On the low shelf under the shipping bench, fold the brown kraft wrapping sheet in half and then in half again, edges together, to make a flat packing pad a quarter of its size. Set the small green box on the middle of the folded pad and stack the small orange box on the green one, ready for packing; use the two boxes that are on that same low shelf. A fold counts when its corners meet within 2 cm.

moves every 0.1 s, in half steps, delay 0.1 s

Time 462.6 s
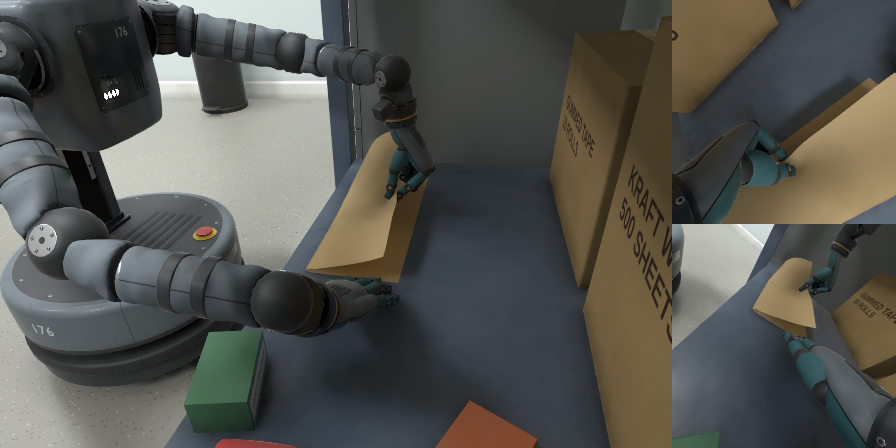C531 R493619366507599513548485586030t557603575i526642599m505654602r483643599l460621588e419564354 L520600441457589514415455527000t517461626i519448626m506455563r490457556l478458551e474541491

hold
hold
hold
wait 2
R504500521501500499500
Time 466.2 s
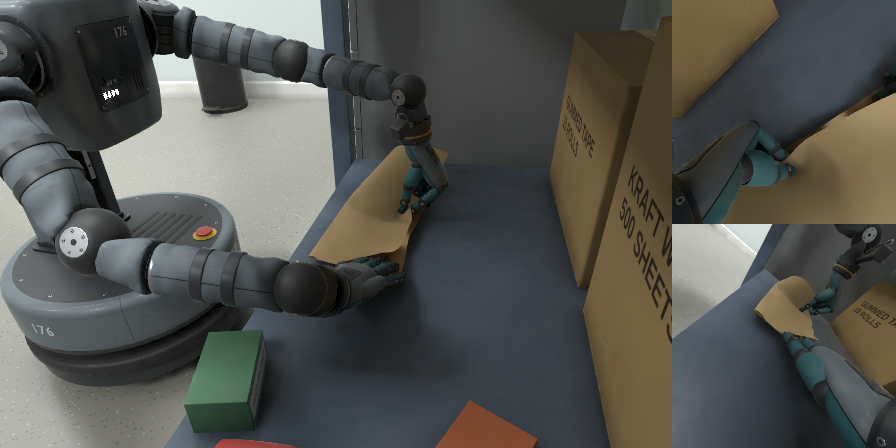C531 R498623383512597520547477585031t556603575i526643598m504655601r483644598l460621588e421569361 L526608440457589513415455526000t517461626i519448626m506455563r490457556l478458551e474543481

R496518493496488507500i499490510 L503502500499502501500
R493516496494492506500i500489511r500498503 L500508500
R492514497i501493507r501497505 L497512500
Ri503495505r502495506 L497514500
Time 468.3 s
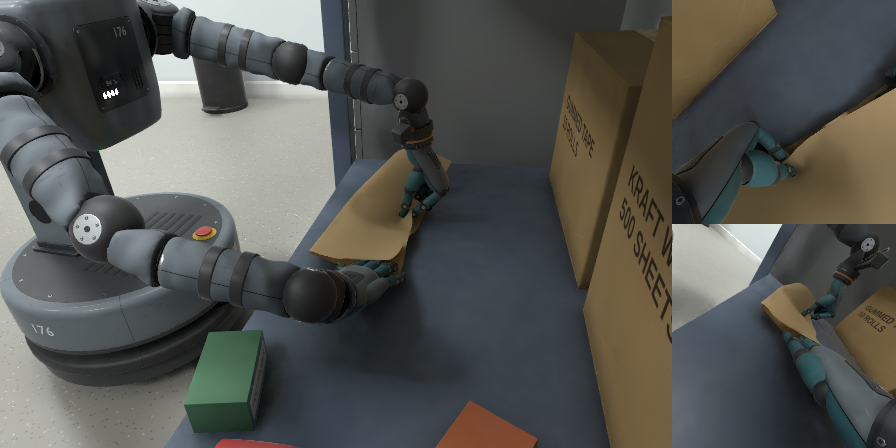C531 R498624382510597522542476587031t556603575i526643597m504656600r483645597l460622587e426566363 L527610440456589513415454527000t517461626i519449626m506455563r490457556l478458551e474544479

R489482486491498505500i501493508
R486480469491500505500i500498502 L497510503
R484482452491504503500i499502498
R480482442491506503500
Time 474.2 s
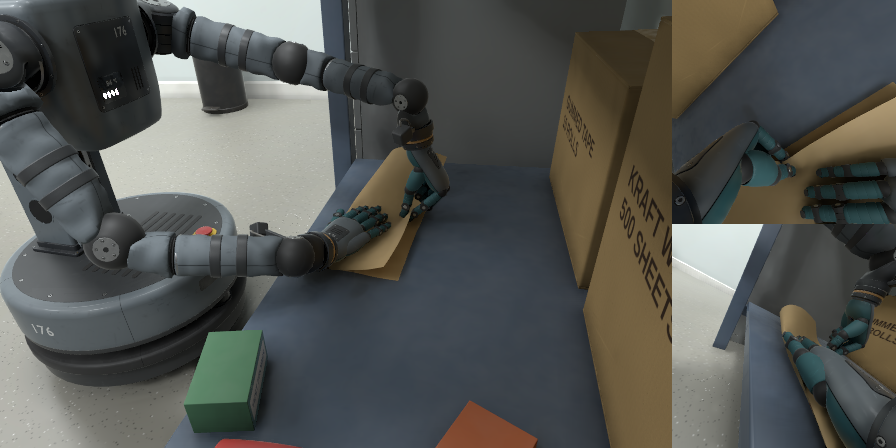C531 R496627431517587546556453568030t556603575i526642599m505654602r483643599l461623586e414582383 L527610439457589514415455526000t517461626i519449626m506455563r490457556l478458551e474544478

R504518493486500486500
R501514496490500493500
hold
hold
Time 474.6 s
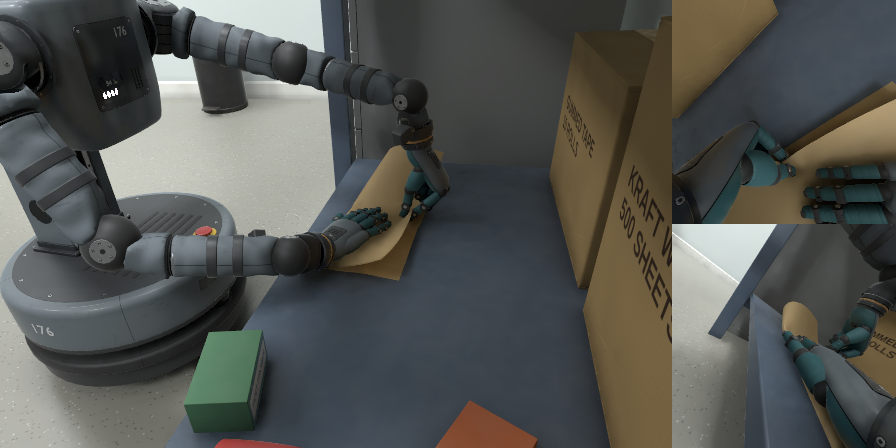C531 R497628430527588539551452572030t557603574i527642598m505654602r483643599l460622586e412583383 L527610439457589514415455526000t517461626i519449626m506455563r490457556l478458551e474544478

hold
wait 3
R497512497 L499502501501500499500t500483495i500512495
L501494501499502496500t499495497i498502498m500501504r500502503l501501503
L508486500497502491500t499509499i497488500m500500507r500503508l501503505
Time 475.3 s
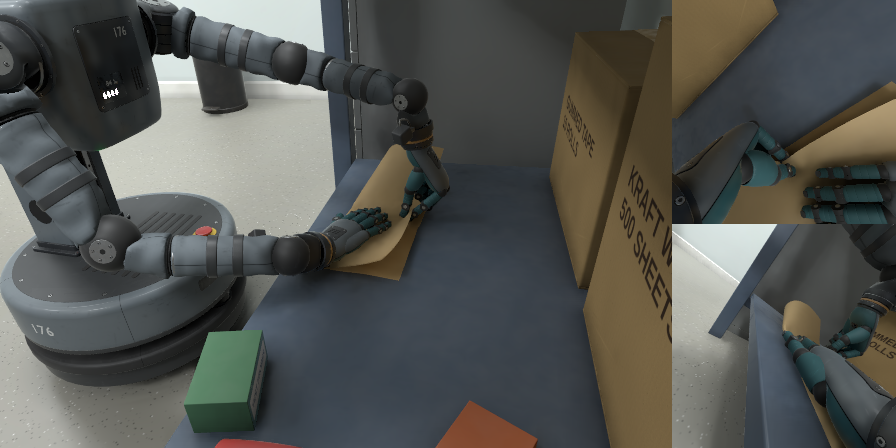C531 R497628430527588539551452572030t557604574i527642598m505654602r483643599l460622586e412583383 L527610439457589514415455526000t517461626i519449626m506455563r490457556l478458551e474544478

R494512497 L513478499496500487500t499515498i497482499m500501510r500502506l501502507
R494512497497500500500 L516474496496498484500t499516498i497480499
L514476495495500483500t499510499i498489500m500501504r500500502l500500504
L509468497493500481500t500503500i499497500m500500502r500500502l500500502
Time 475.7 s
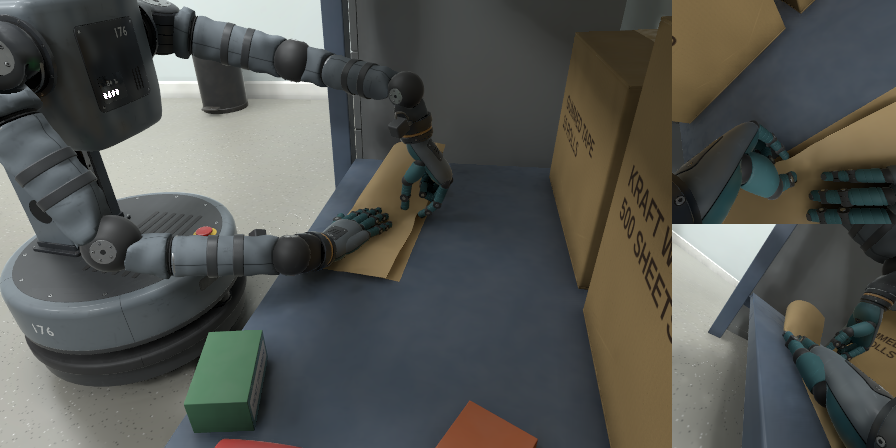C531 R498628430527588539551453572030t557604574i526643598m505654602r482644599l460622586e412583383 L530606439465593512411463528013t515473624i516433625m506456573r490460563l479461557e474543483

L499454501493500481500r500500502
L491440508492500477500r500500502
L488430517492500474500
L484424532492498474500
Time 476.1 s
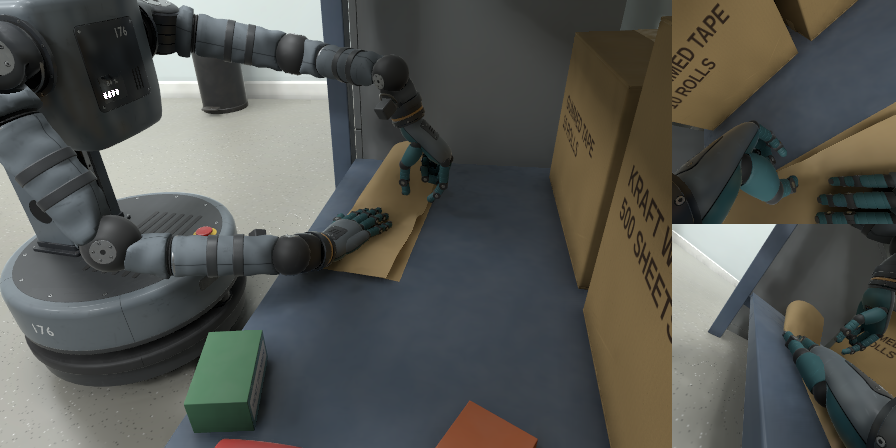C531 R498628430527588539551453572030t557604574i526643598m505654602r482644599l460622587e412583383 L531595440483598506406482529018t515476624i515429625m506456574r490460565l479461559e473541498

L476424545491498473500e477476586
L461438557491498473500
L449460563492496474500
L441486562493496476500
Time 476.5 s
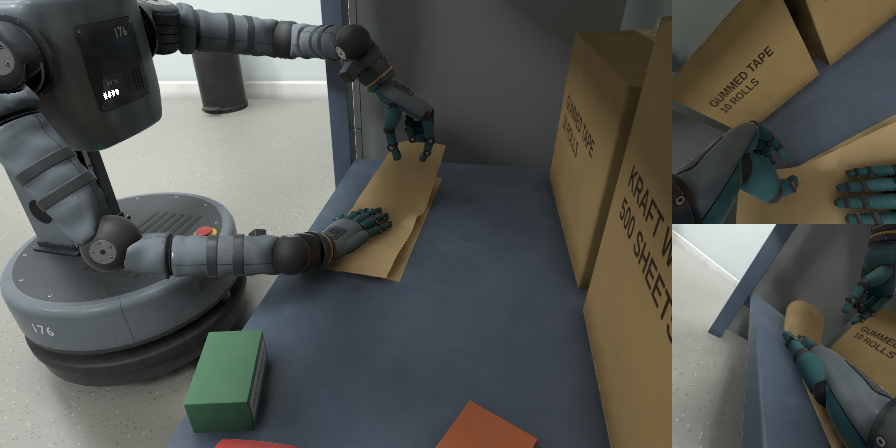C531 R498628430527588539551453572030t557604574i526643598m505654602r482644599l460622587e412583383 L526581448502600500404502528018t515476624i515429625m506456574r490460566l479461559e468537514

L437504558495496477500
L440512553495494480500
L448514544495496483500
L457512536496496487500
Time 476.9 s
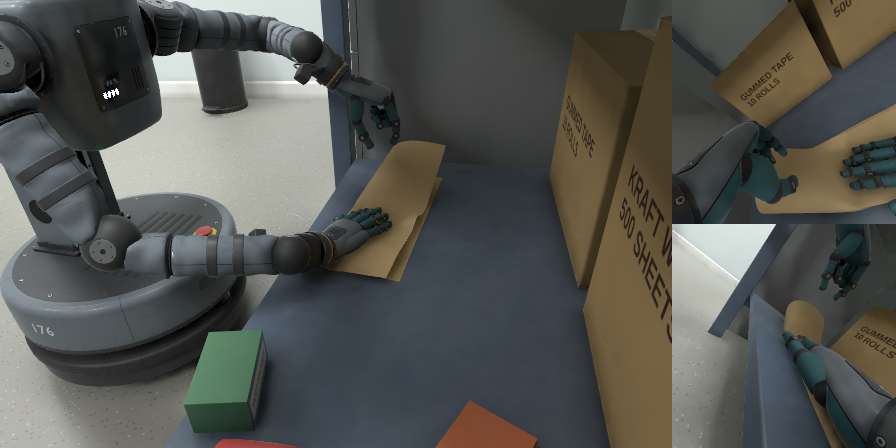C531 R498628430527588539551453572030t557604574i526643598m505654602r482644599l460622587e412583383 L514580461520598496405521524018t515476624i515429625m506456574r490460566l479461559e454536532

L466510528499496490500
L480506514
L493502504
hold
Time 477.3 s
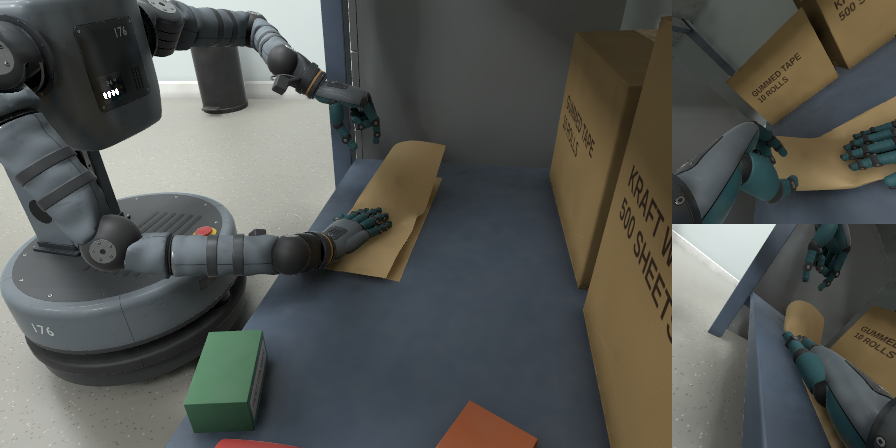C531 R498628430527588538551453572030t557604574i526643598m505654602r482644599l460622587e412583383 L507582467528596495407529521018t515476624i515429625m506456574r490460566l479461559e446534538

hold
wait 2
L501498499
hold
hold
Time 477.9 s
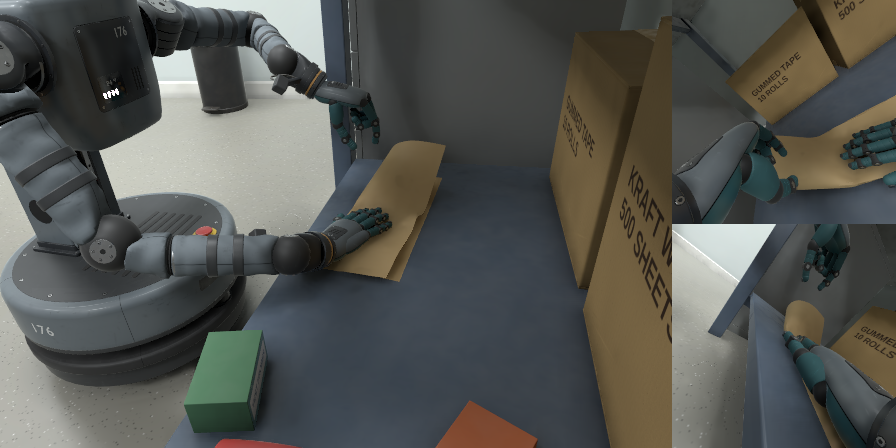C531 R498628430527588538551453572030t557604574i526643598m505654602r482644599l460622587e412583383 L507582467528596495406528521018t515476624i515429625m506456574r490460566l479461559e446534538

L499500499499500499500
hold
hold
Lt504498500i500497501m500500501
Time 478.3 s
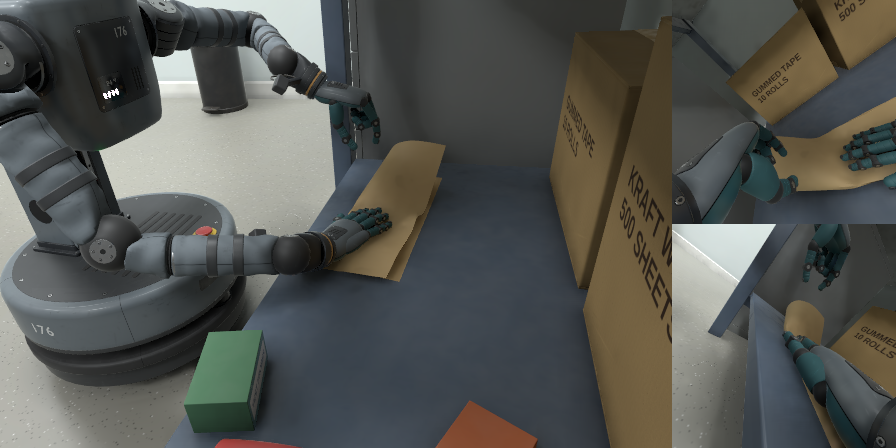C531 R498628430527588538551453572030t557604574i526643598m505654602r482644599l460622587e412583383 L507582467528596494407529521018t515476624i515429625m506456574r490460566l479461559e446534538

Lt527487498i500483500m499498517r500501505l500500501
Lt547466486i503456492m497473544r499491535l499500516
Lt547448469i507439478m496421544r494449554l492479540
Lt522439457i510450476m498401515r493405532l483436537
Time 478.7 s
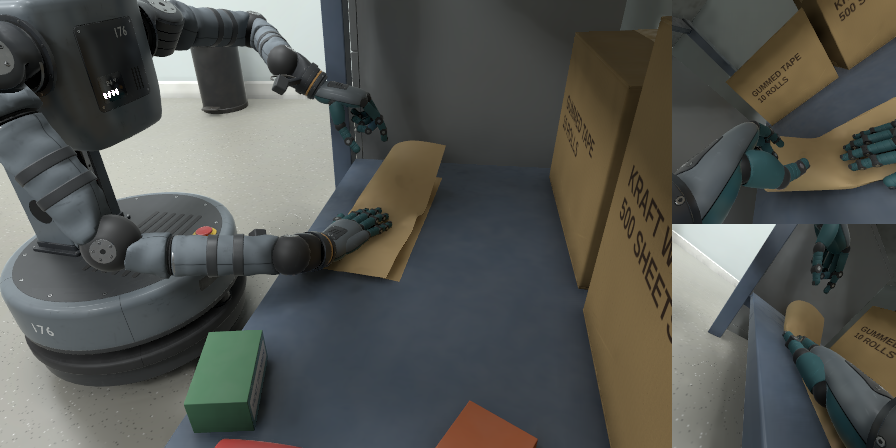C531 R498628430527588538551453572030t557604574i526643598m505654602r482644599l460622587e412583383 L507582467528596494407529521023t562447613i517387619m503430620r489451602l478460578e446534538

Lt496450461i509472480m501417483r494405497l481421510
Lt490472476i505489490r497443477l487438486
Lt488487491i502494494m501488490r499481484l496473483
Li501497497m500497496r500495493l500492492
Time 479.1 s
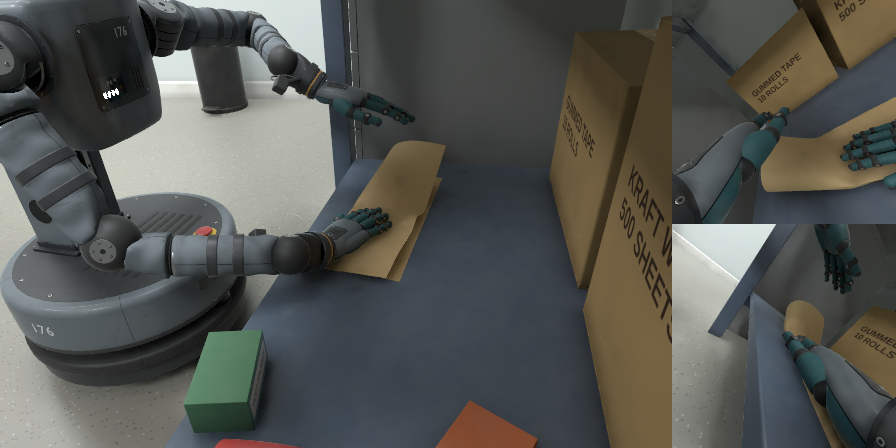C531 R498628430527588538551453572030t557604574i526643598m505654602r482644599l460622587e412583383 L507582467528596494407529521031t561399575i526358599m504348604r483358601l459381590e446534538

L493510501500502497500t495498500r500497496
R494516497 L484532504499502496500t497499501m500500499
L477554505499502493500m500501500
L472566505499502490500m500501500
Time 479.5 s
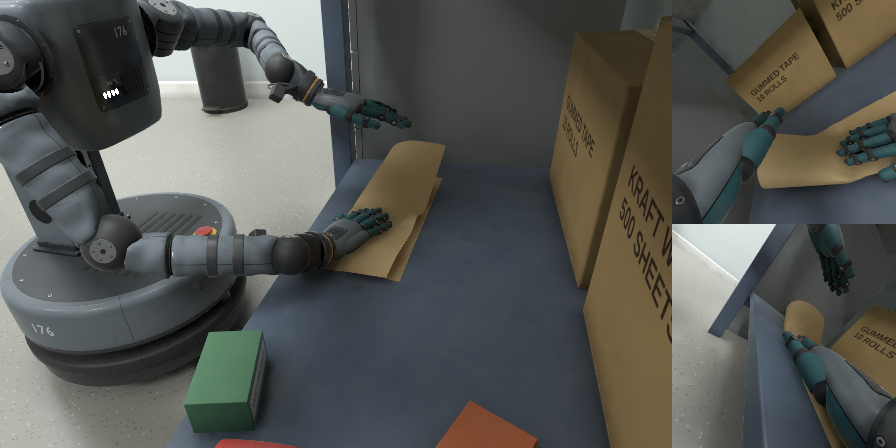C531 R498628430527588539551453572030t557604574i526643598m505654602r482644599l460622587e412583383 L504589468531595493408532522028t556396574i527356597m504350607r483358601l460377585e444536539

L469572505497504489500m500496495
L467578506496504487500t501500500
L473578507496502490500e496530493
L486572505499502493500
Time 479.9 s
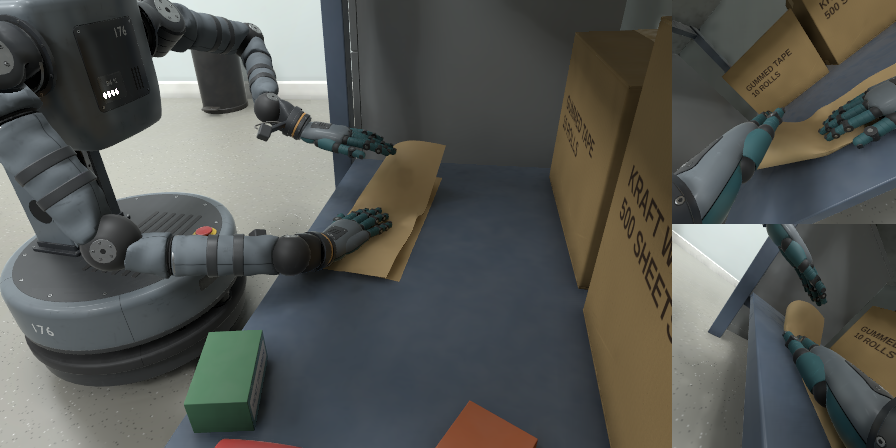C531 R498628430527588539551453572030t557604574i526643598m505654602r482644599l460622587e412583383 L498606469539592490411540523028t557396574i527356597m504350606r483358601l460377585e442542538

L497564506500500494500t497499500m500501500
L500562511499500496500
L501558513m500497496
L501556513t501500500m500494493
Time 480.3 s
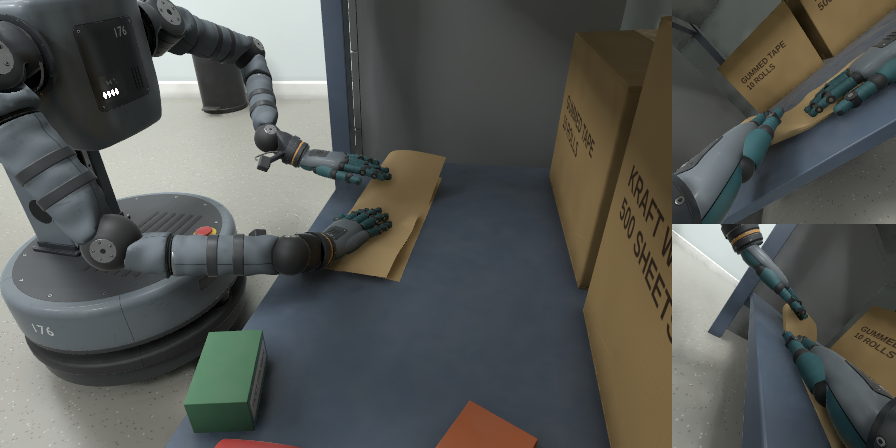C531 R498628430527588539551453572030t557604574i526643598m505654602r482644599l460622587e412583383 L498620471542590489413543523026t554395574i527356597m504353609r483358601l460377585e442549536

L501552510
L500542508
L503526514t501500500
L506516530m500501500r499497496
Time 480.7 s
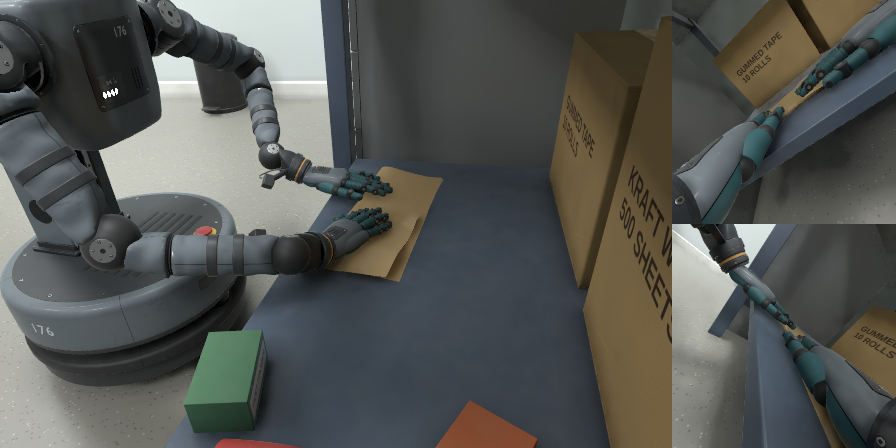C531 R498628430527588538551453572030t557604574i526643598m505654602r482644599l460622587e412583383 L498628473543589488414545523029t556395573i527356597m505347603r484356599l460377585e441553534

L513512543m499500499r498498496
L516510551t500501502m497500499r496498497
L517508556t498500501m495500499r496498497
L519508557m494500498r496498496
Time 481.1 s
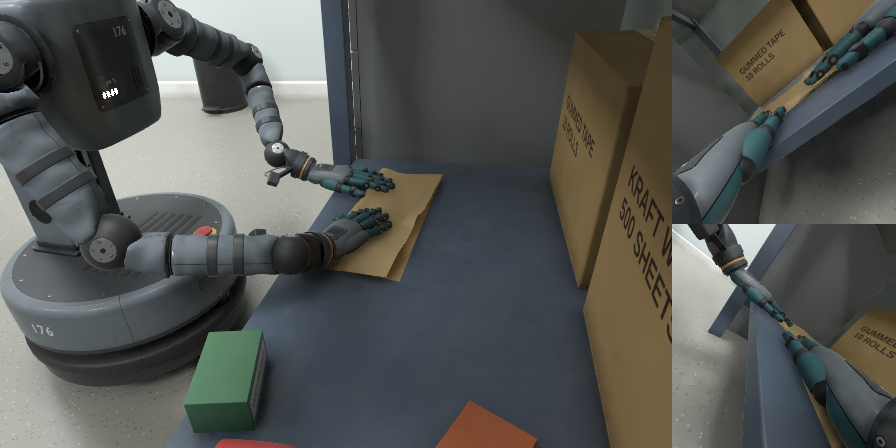C531 R498628430527588538551453572030t557604574i526643598m505654602r482644598l460622587e412583383 L501628480544589488414545525031t559397574i527356596m508346602r484355598l460377585e440551535

L519508554t497500501m494500498r496498496l500500501
L516506548t496499502m495501497r497498495e501482507
L512506538i499501501m495500496r498497494e504486504
Lt497500502m497499495r500498495
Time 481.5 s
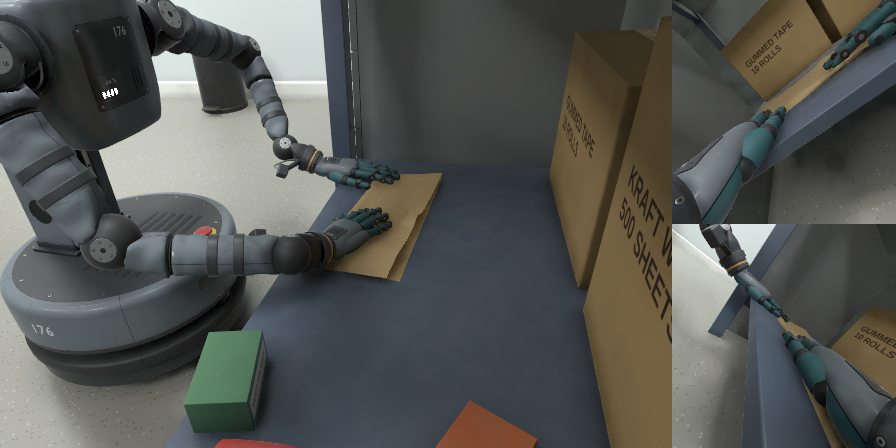C531 R498628430527588538551453572030t557604574i526643598m505654602r482644598l460622587e413583383 L505628490543589489414545524031t559397574i528356596m503346601r480353595l460377585e439547538

L501506510t494499502i499502502r502501502
Lt493499503m502497498
Li498503503m503502505
Lt492499503r501502503
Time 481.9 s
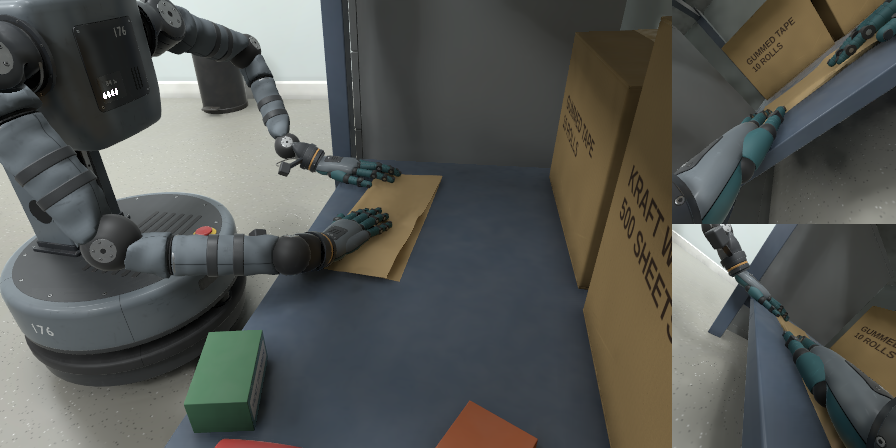C531 R498628430527588538551453572030t557604574i526643598m505654602r482644598l460622587e412583383 L505628491543590488414544524032t559397573i528355595m502343596r482353595l460377585e439546538

Lt491499503i497503504m502502504
Re497500494 Lt491499503m501501502
Re500496483 L498506507t493499503i497503504m501502502
Re505492473 Li498504504m500502503r500502502
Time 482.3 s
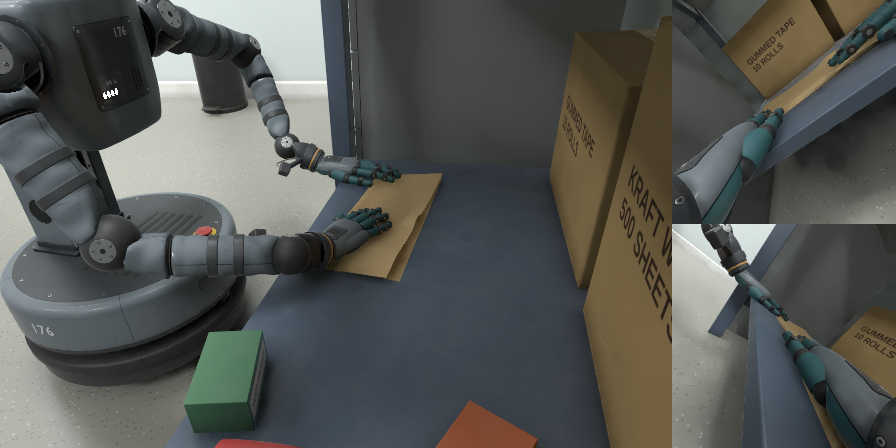C531 R498628430527588538551453572030t557604574i526643598m505654602r482644598l460622587e413583383 L505628491543589488414545524030t554396575i527356596m504345600r482354596l460377585e439546538

Re506490469 Lt494499502
R493516498e508488470 Lt495499501i498504504
Re508486473
Re510486476 Lm500502502
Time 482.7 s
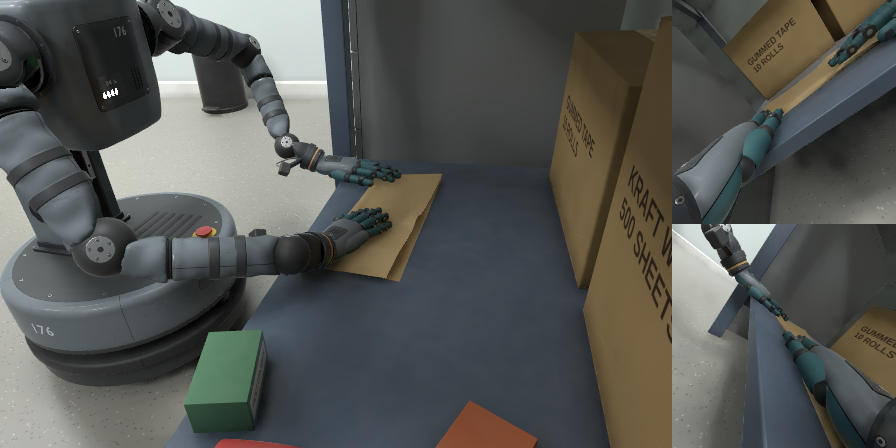C531 R498628430527588538551453572030t557604574i526643598m505654602r482644598l460622587e414580376 L505628491543589488414545524029t553395575i527356596m505346601r483355597l460377585e439546538

Re509486478 L499506504t498500501m500503503
R494500497 L499490504t499500501i498504505
R494480497 L499468504r500501502
R497460500500504500500 L499442501t500501500r500500501
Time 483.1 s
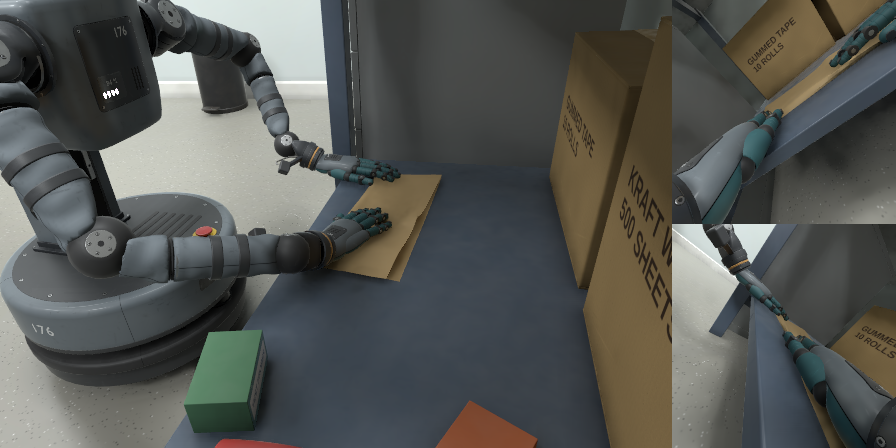C531 R497628430526589538551454572030t557603575i526643598m505654602r482643599l460622587e417577370 L505627491542590489413544524027t552395576i526358599m505348603r483356598l460377585e439545539

R499448504500506500500e505476462 L493422496t501500499i500499498m500499499r500500499
R499462504499512501500 L487422493503506506500t502500499i501497496m500498498
R500482503497518503500 L485434493504514510500t504500499i502497496
R499494501500512503500 L490464496r500501500
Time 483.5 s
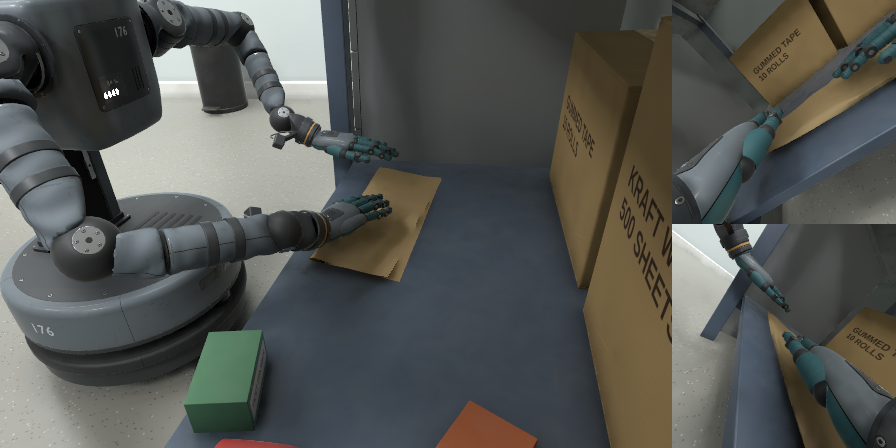C531 R497620430529590533558456568030t556603575i526642599m505654602r482643600l460622587e418572362 L502610490538592489413539528028t554396575i526358597m505347602r483358601l460377585e435531544

Lr500497496
hold
R500498500 L500498500
R500498500500504500500 L496490499501502501500
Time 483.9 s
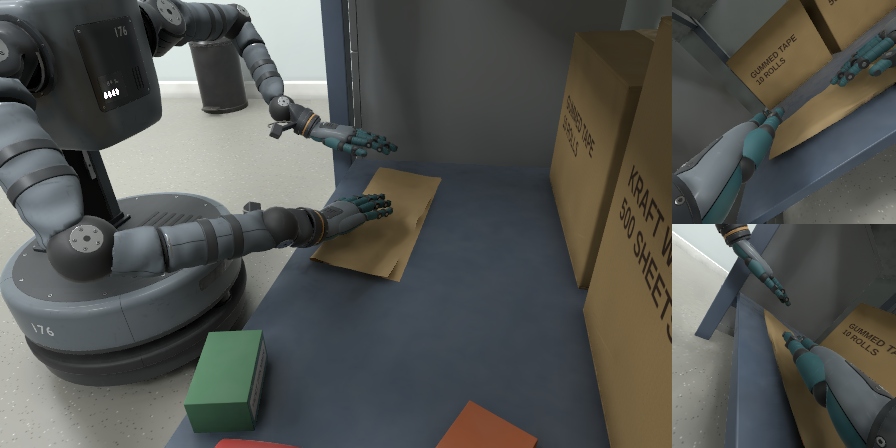C531 R497619430529590534560456567030t556603575i526642599m505654602r482643600l460622587e418571361 L502609490537592488413539529029t555396574i527357597m505347602r483358602l460377585e435530544

R499496501499512501500 L487466496504510507500r499497496
R497494506500518503500 L479444493505516511500r500501500
R498490507501520501500 L478436491507520513500r499497496
R500492506500522503500 L476436490507520513500
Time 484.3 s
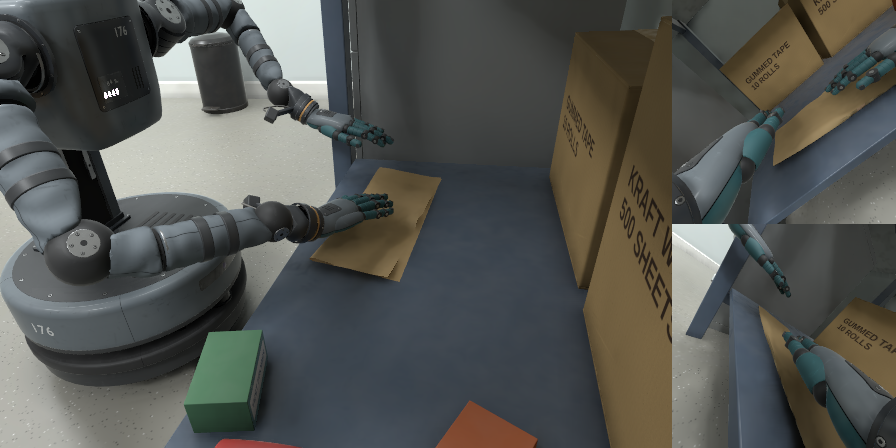C531 R497618431530590531567457561029t556603575i526642599m505654602r482643600l460622587e416573362 L499600489530595489413532538029t556396574i527357597m505347602r483360603l460377585e432524546

R501494501497524503500 L476430490507520513500
R501494501497526503500 L473428490507520513500e492414489
R500492503499528504500 L471432487505522514500r500497496e502398476
R500492503497530506500 L469440482504526513500e506396463
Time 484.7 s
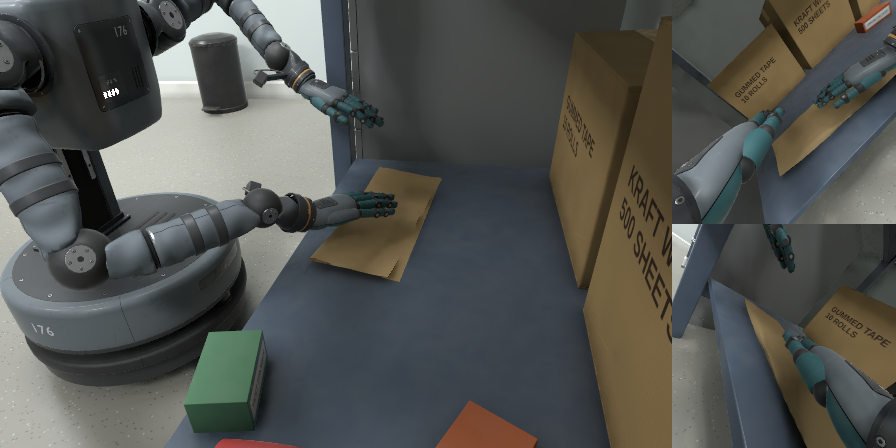C531 R498617432533592523580460546029t556603575i526642599m505654602r482643600l460622587e407583374 L492584487517598490418520554029t556396574i527357597m505347602r482358601l460377585e427503544

R500494503496532504500 L472452480499528504500
R503494503496532504500 L472474480490528496500
R501494504496532504500e487514562 L473492484485528490500
R501494504497534506500e496506551 L475502485483528486500
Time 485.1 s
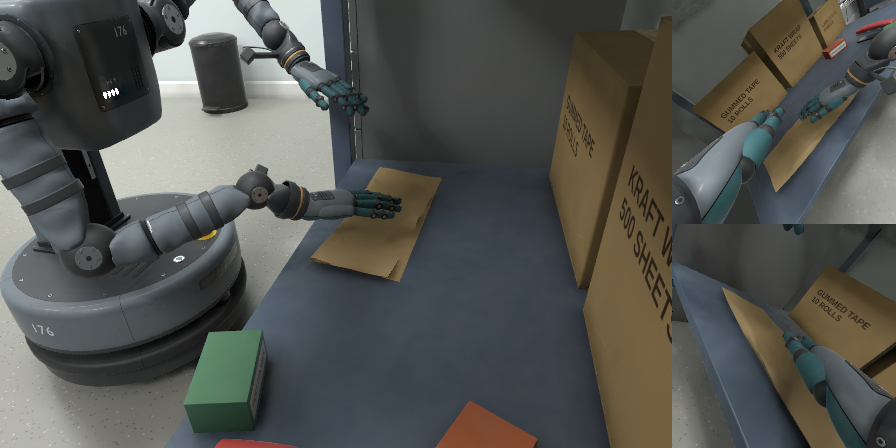C531 R498616432533593514589464528029t556603575i526642599m505654602r482643600l460622587e403587385 L487577482515597483430523568029t556396574i527357597m505346602r483358601l460377585e425494541

R500496503496534507500e502502542 L478506485485528487500
R501496504494532506500e506498538 L478506485486526488500
R501498504496530504500e509496533 L480506488487522490500
R500498503497528503500e514494523 L485504490489518491500
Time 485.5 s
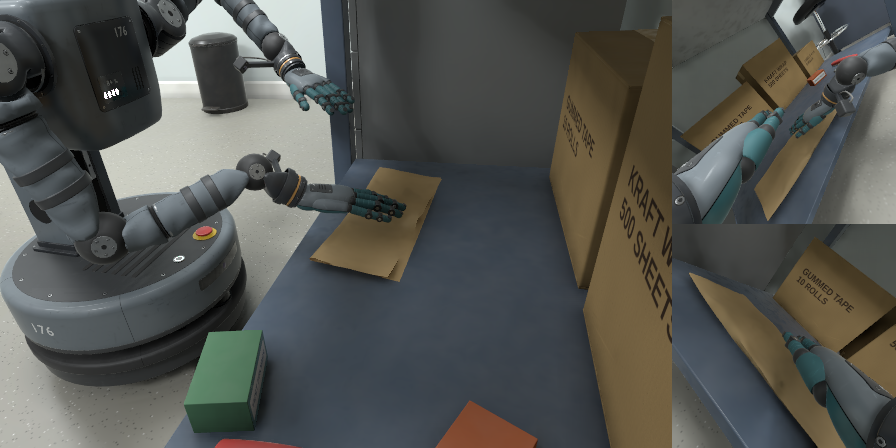C531 R498615432531595503595469506029t556603575i526642599m505654602r482643600l460622587e403587395 L482578479520593468448537577029t556396574i527357597m505346602r483358601l460377585e421502545

R501510501497520503500e515494507 L490504493494512494500
R503534503e514496492 L494502497497506497500
R501542501e512498483 L497500500
R499536501e510496479
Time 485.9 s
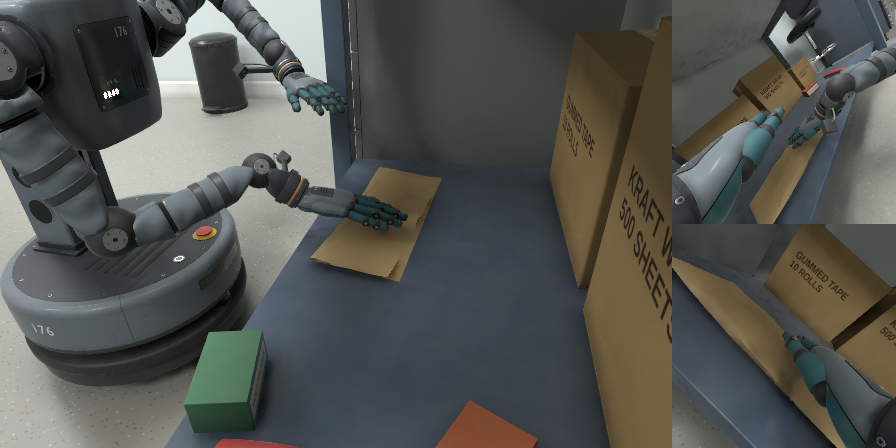C531 R498620433529596498595471495029t556603575i526642599m505654602r482643600l460622587e405586397 L480579477521590463456543579029t556396574i527357597m505346602r483358601l460377585e421505546

R500528500e512496480
R500526500e510496487
R499520499e504498493
hold
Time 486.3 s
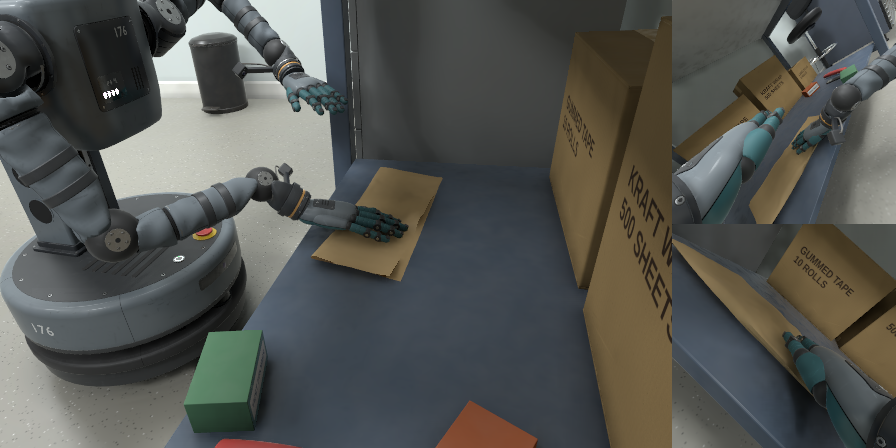C531 R499625433531595498595469495031t556603575i526643597m504655601r482644598l460622587e408586393 L480578477521590463456543579029t556396574i527357597m505346602r483358601l460377585e421505546

hold
hold
hold
Lt502501501i499501502m500501501l500498497
Lt517517510i496508510m499518514r500501501l500499498
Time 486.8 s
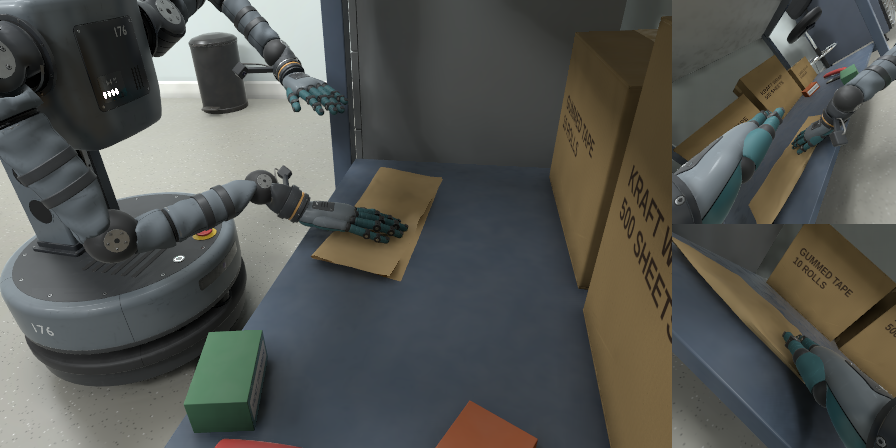C531 R499626433532595498595468495031t556603575i526644597m505655600r482645597l460622587e407586393 L480579477521590463456543579029t556396575i527357597m505347602r483358601l460377585e421505546

Lt522545528i492517516m499565523r502541520l502517513
Lt503573543i490532523m500599494r505586505l510558517
Lt462590541m502587459r507594464l517580489
Lt441576523i496520510m505545454r505558449l514563461
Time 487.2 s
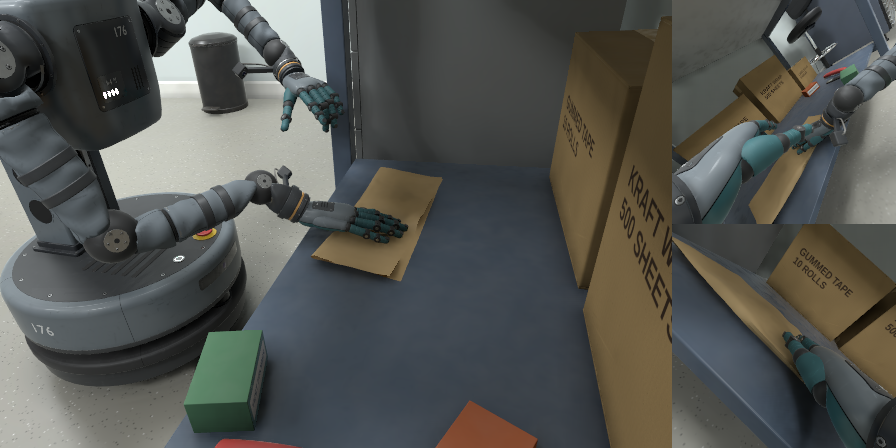C531 R499626433532595498595468495031t556603575i526644597m505655600r482645597l460622587e407586393 L480579477521590463456543579034t565465618i517385620m504446603r488443607l466435602e421505546

Lm502510476r503517460l512526459
Lt476521497m500501492l506503482
Lt491508498i500501501m500500495r500500494l501500494
hold
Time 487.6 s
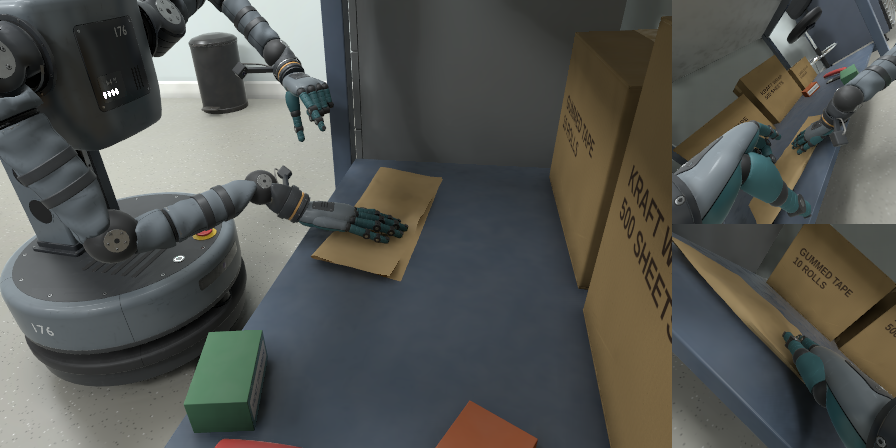C531 R499626433532595498595468495031t556603575i526644597m505655600r482645597l460622587e407586393 L480579477521590463456543579071t517512623i515394623m506456576r490460567l479461562e421505546

Ll500500498
Ll500500499
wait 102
R496508487501492507500 L497506500496502499500t500493502i500510502
R495508474501482507500 L496512501492502497500t500488502i500516502
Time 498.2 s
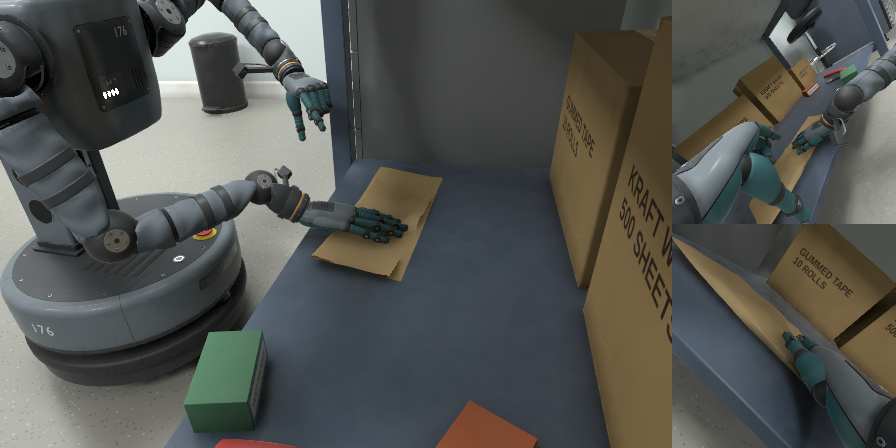C531 R499626433532595498595468495031t556603575i526644597m505655600r482645597l460622587e407586393 L480579477521590463456543579072t515513623i515394624m506456574r490460566l478461560e421505546

R494510465501476507500 L497518503489502494500t500486501i500516501
R492510457501470507500 L496522501487502493500t500490500i500511500
R492508452500466508500 L494524503486502491500i500504500
R493508449500466508500 L493526504483502491500i500505500
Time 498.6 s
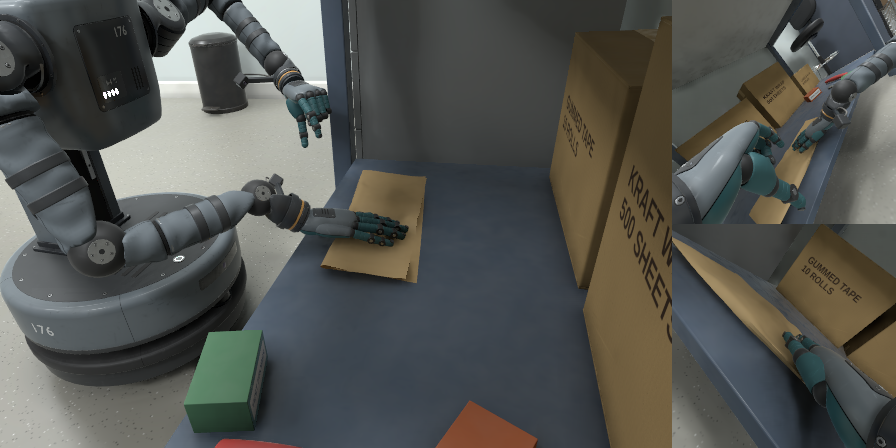C531 R498625426531595505594469516032t556603575i527644596m505656600r483645597l460622587e408583376 L479583478524585454460552575047t516497626i515413625m506456574r490460566l478461560e421512548

R493508449500464508500 L493530504480504491500t500497498
R491510450500464508500 L494530503482504490500t500499500i499500500
R490510449500464508500 L494528503482504490500t500495500i500505500m500500499r500500499l501500499
R490510449500466508500 L494528503483504491500t500498500i500501500m500501500r500501500l501500500
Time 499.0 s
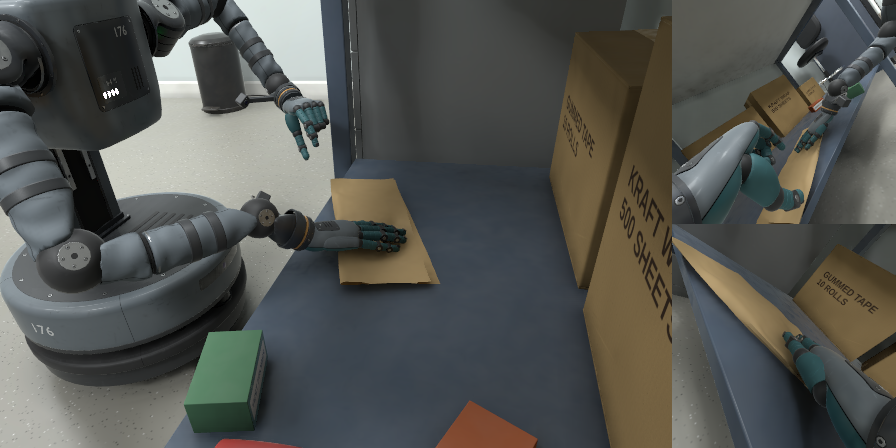C531 R498625417527596512588470538032t556603575i527644596m505656599r483646597l460622587e411576362 L479588478528577443465563569043t515494624i515416626m506456574r490460566l478461560e425518548

R491510456500472508500 L494522503486502494500t500497500r500501500
R491510470500476508500e545424463 L496516501490502496500t500501500i500499500r500500501
R492510472498480507500e550420474 L496514501493502496500t500496500i500505500m500500499r500499499l500500499
R492510469496486507500e536440485 L497510500494500497500t500497500i500499500m500499500r500499500l499500500
